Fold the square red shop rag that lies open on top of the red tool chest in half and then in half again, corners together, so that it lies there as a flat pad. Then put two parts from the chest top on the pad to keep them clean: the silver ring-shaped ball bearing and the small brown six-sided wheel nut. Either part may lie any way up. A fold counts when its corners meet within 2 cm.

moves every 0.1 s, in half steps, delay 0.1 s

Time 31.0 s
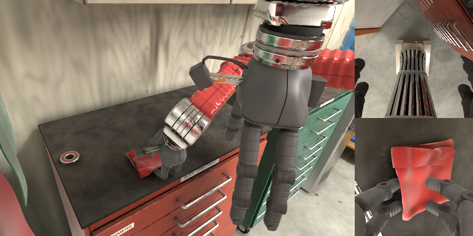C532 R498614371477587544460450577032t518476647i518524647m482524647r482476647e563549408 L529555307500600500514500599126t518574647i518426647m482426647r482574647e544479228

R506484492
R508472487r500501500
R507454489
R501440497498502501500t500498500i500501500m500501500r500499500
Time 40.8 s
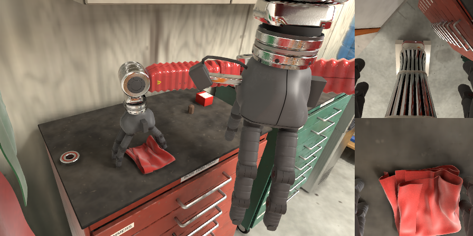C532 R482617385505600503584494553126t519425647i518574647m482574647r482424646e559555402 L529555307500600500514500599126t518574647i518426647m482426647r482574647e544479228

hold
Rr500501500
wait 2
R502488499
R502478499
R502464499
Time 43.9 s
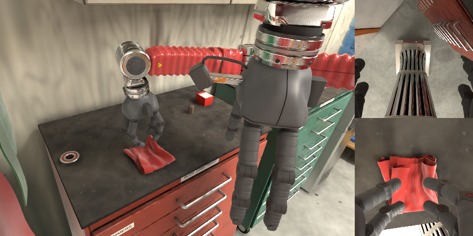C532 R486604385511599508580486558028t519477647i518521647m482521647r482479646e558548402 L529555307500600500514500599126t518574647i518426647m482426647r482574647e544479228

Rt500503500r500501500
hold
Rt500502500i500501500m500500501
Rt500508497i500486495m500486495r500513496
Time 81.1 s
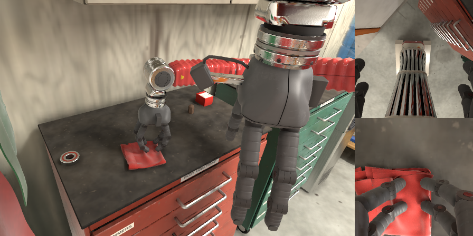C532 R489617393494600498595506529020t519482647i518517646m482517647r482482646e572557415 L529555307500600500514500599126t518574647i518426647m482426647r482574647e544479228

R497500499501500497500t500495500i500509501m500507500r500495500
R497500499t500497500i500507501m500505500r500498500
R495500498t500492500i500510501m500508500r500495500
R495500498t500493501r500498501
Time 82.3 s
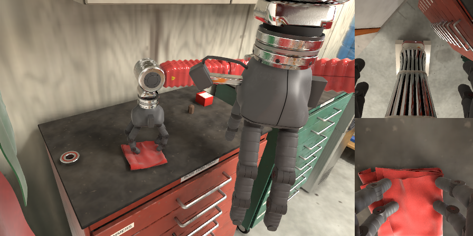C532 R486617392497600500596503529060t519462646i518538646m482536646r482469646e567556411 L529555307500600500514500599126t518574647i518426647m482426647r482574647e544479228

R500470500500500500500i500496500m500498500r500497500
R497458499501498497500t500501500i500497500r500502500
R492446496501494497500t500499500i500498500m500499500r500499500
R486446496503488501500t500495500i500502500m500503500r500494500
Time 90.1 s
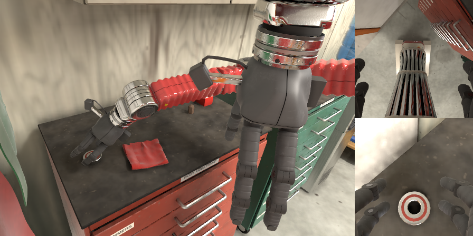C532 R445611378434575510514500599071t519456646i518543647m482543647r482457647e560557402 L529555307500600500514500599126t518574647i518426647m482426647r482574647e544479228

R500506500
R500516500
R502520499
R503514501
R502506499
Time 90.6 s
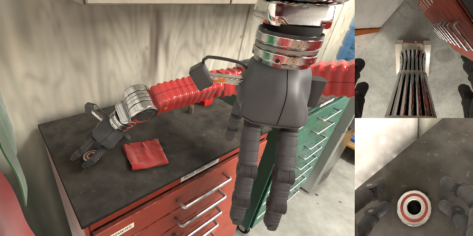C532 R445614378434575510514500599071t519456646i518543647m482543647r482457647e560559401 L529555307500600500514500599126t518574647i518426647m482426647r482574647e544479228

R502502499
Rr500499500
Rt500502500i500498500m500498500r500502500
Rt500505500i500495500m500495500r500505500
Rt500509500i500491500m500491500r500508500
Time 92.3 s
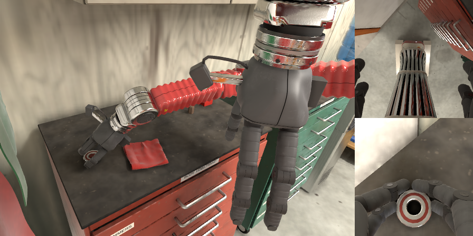C532 R445615378434575510514500599013t518483644i518512643m482531647r482468647e560559401 L529555307500600500514500599126t518574647i518426647m482426647r482574647e544479228

R500470500t500495501m500491499r500510499
R500458500i500503500r500511498
R502452499m500489498r500512498
R502454499m500488498r500512498
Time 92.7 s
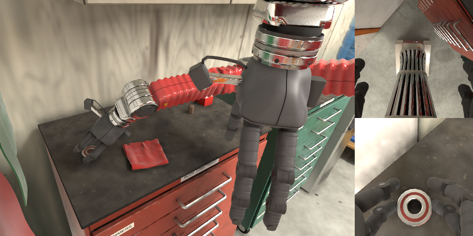C532 R445609378434575510514500599036t519474647i518526647m482532648r482469648e560557402 L529555307500600500514500599126t518574647i518426647m482426647r482574647e544479228

R503470501m500487497r500513497
R503486501m500486497r500514497
Rm500485497r500515496
Rm500484496r500516496
R510496499m500483496r500517496
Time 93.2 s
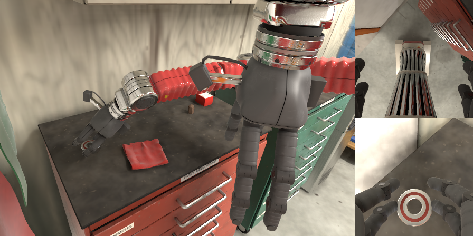C532 R445605378434575510514500599036t519474647i518526647m482531648r482469648e560555403 L529555307500600500514500599126t518574647i518426647m482426647r482574647e544479228

R547494496m500482496r500517495
R589494494m500481495r500518495
R611492495m500480495r500519495
R612492494m500479494r500520494
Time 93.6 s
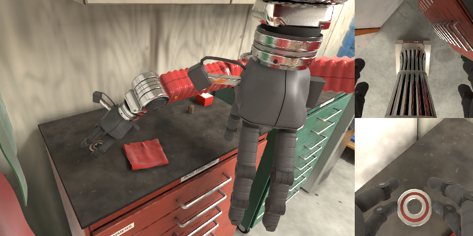C532 R454605377434575510514500599036t519474647i518526647m482531648r482470648e566555410 L528555307500600500514500599126t518574647i518426647m482426647r482574647e544479228

R610494493m500478494
R606500493r500521494
R573520498m500477493r500522493
R532538501m500476493r500523493
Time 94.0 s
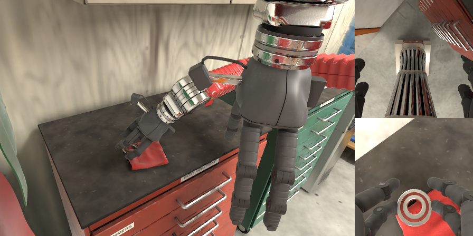C532 R477604376434574510514500599036t519474647i518526647m482531647r482470648e580555422 L529555307500600500514500599126t518574647i518426647m482426647r482574647e544479228

R509538501m500475492r500523492
R501524502m500474492r500524492
R499516504r500525492
R499512504t500497500i500502500m500476492r500523492
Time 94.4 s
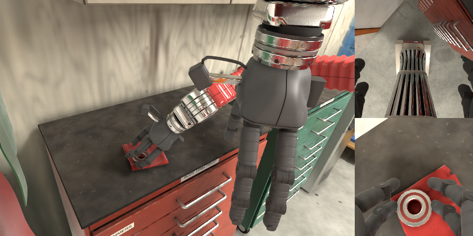C532 R481612376434575510514500599036t519474647i518526647m482531647r482469647e583559423 L528555307500600500514500599126t518574647i518426647m482426647r482574647e544479228

R501508504t500494500i500506500m500479493r500520493
Rt500491500i500509500m500483494r500516494
Rt500489500i500511500m500488495r500512495
Rt500491500i500509500m500491496r500510496
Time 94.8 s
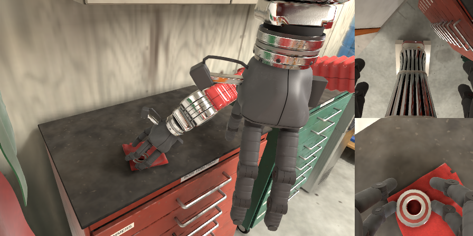C532 R481614377434575510514500599046t519469647i518531647m482530646r482469646e583559423 L529555307500600500514500599126t518574647i518426647m482426647r482574647e544479228

R502498499m500492497r500508497
Rm500494498r500507498
Rm500496499r500505499
Rm500497500r500504500
Rm500498500r500502500
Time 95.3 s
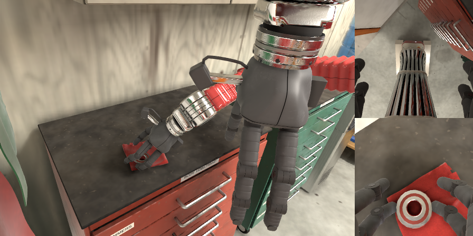C532 R481614377434575510514500599064t519460647i518539647m482531645r482468645e583559423 L529555307500600500514500599126t518574647i518426647m482426647r482574647e544479228

Rm500500501r500501501
Rm500501501r500499501
Rm500502501r500498501
Rm500503500r500496501
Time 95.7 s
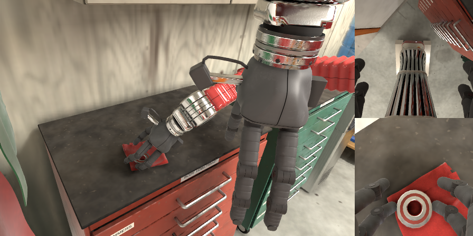C532 R481614377434575510514500599064t519460647i518540647m482533646r482468645e583559423 L529555307500600500514500599126t518574647i518426647m482426647r482574647e544479228

Rm500505500r500494501
Rm500505501r500494501
R502496499m500504500
R502488499
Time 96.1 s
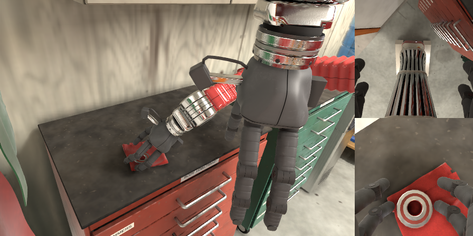C532 R481614377434575510514500599064t519460647i518540647m482537646r482463647e583559423 L529555307500600500514500599126t518574647i518426647m482426647r482574647e544479228

R502476499
R502464499m500501500
R502452499
R500438500
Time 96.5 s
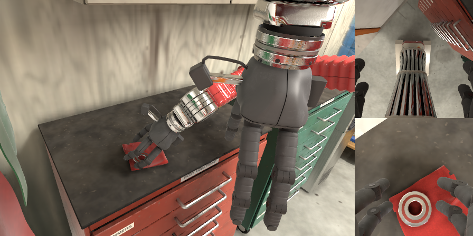C532 R481610377434575510514500599064t519460647i518540647m482539646r482461647e583558424 L529555307500600500514500599126t518574647i518426647m482426647r482574647e544479228

R503436501
R503458501
R502482499
hold
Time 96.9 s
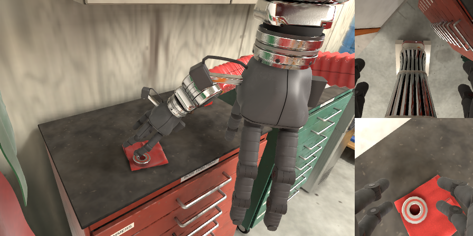C532 R481599377434575510514500599064t519460647i518540647m482540646r482461647e582554425 L529555307500600500514500599126t518574647i518426647m482426647r482574647e544479228

hold
R521496537497516497500t500502500i500498500m500498500r500502500
R543496574494530494500t500505500i500495500m500495500r500505500
R552496594493536492500
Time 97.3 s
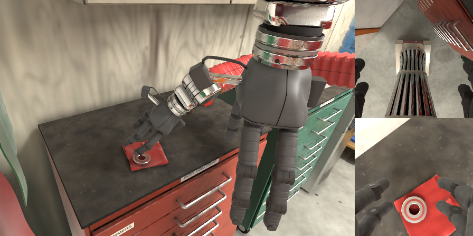C532 R482599380435575512518500598064t519460647i518539647m482540646r482461647e584553426 L529555307500600500514500599126t518574647i518426647m482426647r482574647e544479228

R552496592492534490500t500505500i500495500m500495500r500505500e546480528
R549498591492534490500t500505500i500495500m500495500r500505500
R548498589492536490500t500505500i500495500m500495500r500505500
R552498592492536490500i500495499r500505499
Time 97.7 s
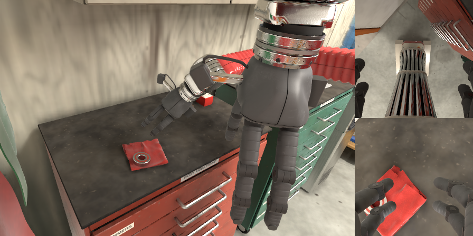C532 R493599399445580522542504591052t519466647i518534647m482534646r482466647e594550432 L529555307500600500514500599126t518574647i518426647m482426647r482574647e544479228

R552496592492534490500t500510497i500485496m500485497r500516496
R551496590492534490500t500501500i500499500m500499500r500502500
R549496591492536490500r500498501
R550496593494536489500
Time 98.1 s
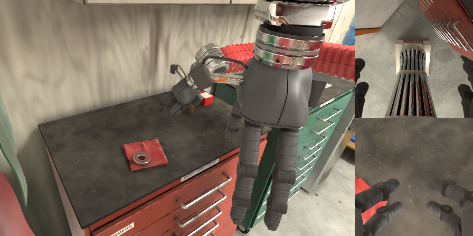C532 R504599419457585530564505577034t518474645i518524645m482524645r482477645e604547436 L529555307500600500514500599126t518574647i518426647m482426647r482574647e544479228

R550496593494536489500
R550498593492536490500r500498500
R550496593492536490500
R549496591492536490500
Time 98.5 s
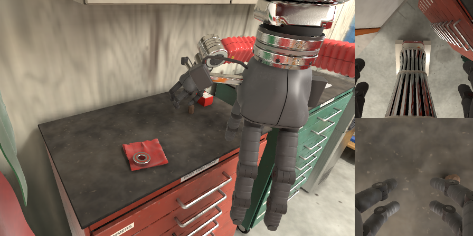C532 R514599439473590535582503557043t519470647i518530647m482530646r482471647e611545438 L529555307500600500514500599126t518574647i518426647m482426647r482574647e544479228

R547496585494532489500
R529498553495520493500
R511496519499508498500
hold
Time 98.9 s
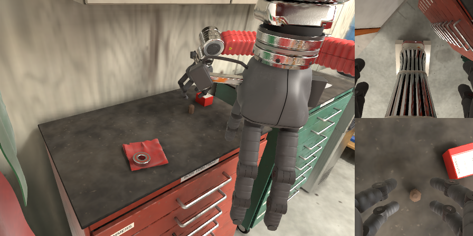C532 R524599456486593534593500537044t519470647i518530647m482530646r482470647e614543439 L529555307500600500514500599126t518574647i518426647m482426647r482574647e544479228

R501496497
R502502499
R501522504
R498542507
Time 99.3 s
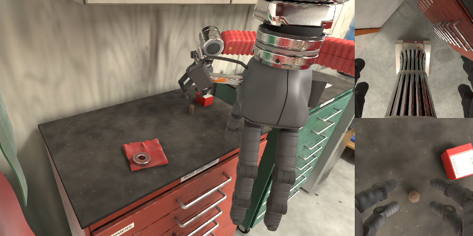C532 R524599456486593535593500537044t519470647i518530647m482530646r482470647e614543439 L529555307500600500514500599126t518574647i518426647m482426647r482574647e544479228

R498548507
R500540506
R501532502
R502524499e496500499
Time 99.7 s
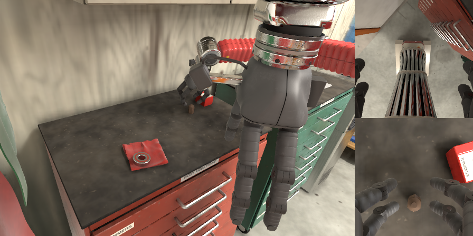C532 R523609457486593535593500537044t519470647i518530647m482530646r482470647e613546439 L529555307500600500514500599126t518574647i518426647m482426647r482574647e544479228

R502520499
R503518501
R502512499
hold
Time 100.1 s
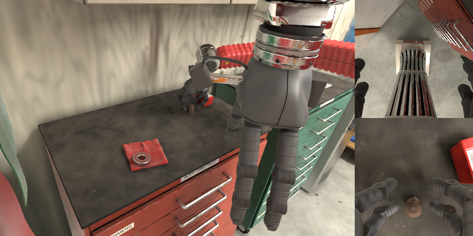C532 R523614457486593535593500537044t519470647i518530647m482530646r482470647e613546439 L529555307500600500514500599126t518574647i518426647m482426647r482574647e544479228

hold
Rt500502500i500498500m500499500r500502500
Rt500505500i500495500m500495500r500506500
Rt500509500i500491500m500492500r500509500
Rt500511500i500489500m500489500r500511500
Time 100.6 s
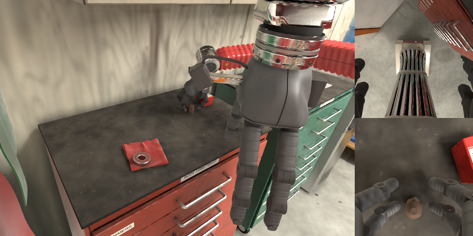C532 R523615457486593535593500537038t519473647i518527647m482528646r482473647e613546438 L529555307500600500514500599126t518574647i518426647m482426647r482574647e544479228

Rt500511500i500489500m500488500r500511500
Rt500504499i500494498m500494499r500507498
Rt500513495i500481493m500482493r500519492
Rt500501500i500498500m500501500r500501500
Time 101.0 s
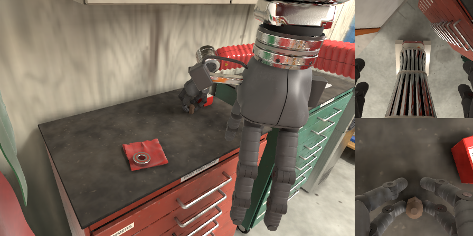C532 R523615457486593535593500537016t519484646i518516646m482518646r482483646e613546439 L529555307500600500514500599126t518574647i518426647m482426647r482574647e544479228

Rt500505499i500493498m500490497r500510497
Rt500509496i500488494m500478491r500522491
Rt500515492i500480489m500472486r500528486
R500490500t500509496i500488494m500477490r500523490
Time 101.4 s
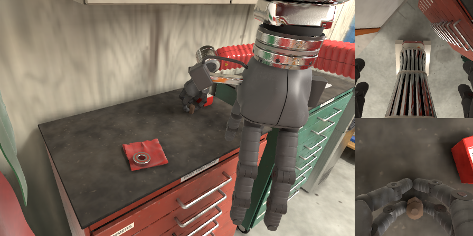C532 R523615457486593535593500537000t519493643i518505642m482517646r482485646e613546439 L529555307500600500514500599126t518574647i518426647m482426647r482574647e544479228

R500480500t500492504i500510505m500497501r500501501
R502468499i500511505
R502460499m500496501
R502450499
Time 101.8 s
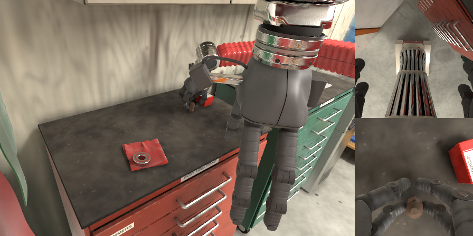C532 R523610457486593535593500537009t519487646i518512645m482518648r482483648e613546439 L529555307500600500514500599126t518574647i518426647m482426647r482574647e544479228

R503446501i500501501m500495499r500505499
R503462501m500494498r500505498
R502484499r500506498
R502496499r500506498
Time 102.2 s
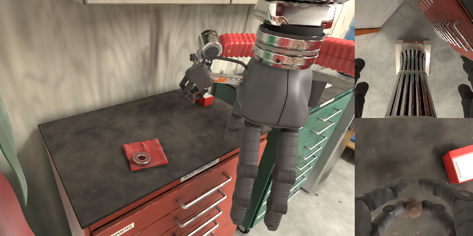C532 R523602458486593535593500537013t519485647i518514647m482517648r482483648e614543439 L529555307500600500514500599126t518574647i518426647m482426647r482574647e544479228

Rm500493497r500507498
R495498493
R475498464m500493497r500508497
R451498434m500492497
R437496416r500509497
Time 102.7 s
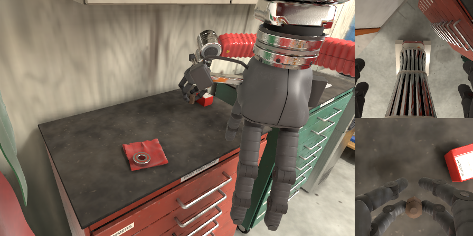C532 R521602455486593535593500537013t519485647i518514647m482517647r482483648e611544439 L529555307500600500514500599126t518574647i518426647m482426647r482574647e544479228

R436496414r500509497
R438496414m500491497
R438498414m500491496r500510496
R438498416m500490496e425506463
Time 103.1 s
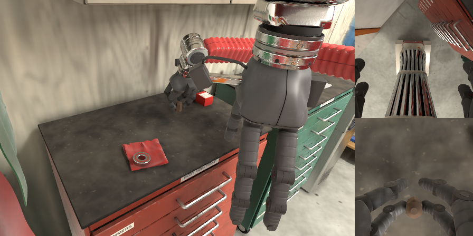C532 R508602437486593535593500537013t519485647i518514647m482517647r482483647e596548433 L529555307500600500514500599126t518574647i518426647m482426647r482574647e544479228

R439498418r500511496
R437496416m500489496r500511496
R438496416
R438496414r500512496
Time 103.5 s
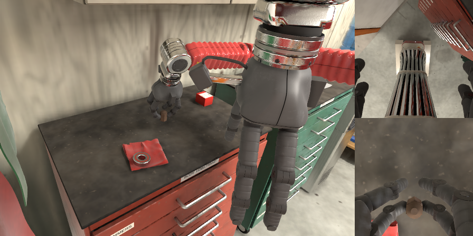C532 R494602420487593535593500537013t519485647i518514647m482517647r482484647e580549424 L529555307500600500514500599126t518574647i518426647m482426647r482574647e544480228

R438496416m500488496
R438498414
R442502421m500487495r500513495
R457518443
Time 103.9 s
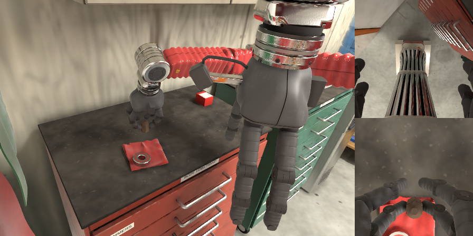C532 R480602402487593535593500537013t519485647i518514647m482517647r482484647e565550411 L529555307500600500514500599126t518574647i518426647m482426647r482574647e544480228

R473532465
R487536488m500486495r500514495
R494528496
R495518498
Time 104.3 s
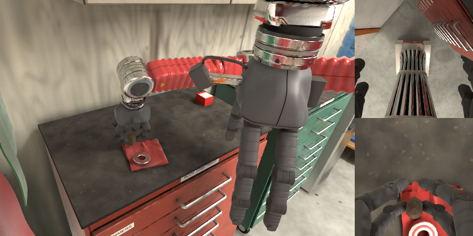C532 R473608393487593535593499537013t519485647i518514647m482517647r482484647e558552401 L529555307500600500514500599126t518574647i518426647m482426647r482574647e544480228

R497512497m500485495
R497510497r500515495
R497510499t500499500i500502500m500486495r500513495
R497506499t500495500i500505500m500490495r500510495
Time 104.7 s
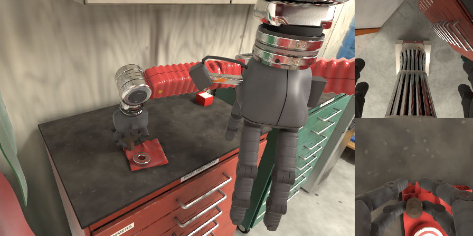C532 R472612393486593535593500537013t519485647i518514647m482516647r482484647e558554400 L529555307500600500514500599126t518574647i518426647m482426647r482574647e544480228

Rt500492500i500509500m500494495r500505495
Rt500489500i500511500m500499496r500500496
Rm500502497r500498497
Rm500503498r500497499
